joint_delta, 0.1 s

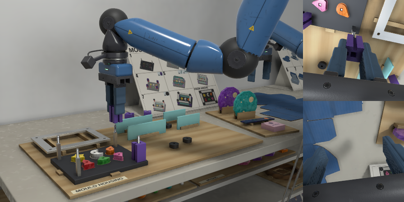R joints 8 11 103 0 -114 -8, 485 -271 142, 0 0 -100, 0 100 0, 94. L joints 35 14 97 0 -111 -127, 436 465 129, 0 -1 -100, 100 -3 0, 25. Torso joints 793. Base. Camera -318 960 345, 76 -62 -21, -63 -77 1

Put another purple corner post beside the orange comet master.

L503499498497507479475 B500500500
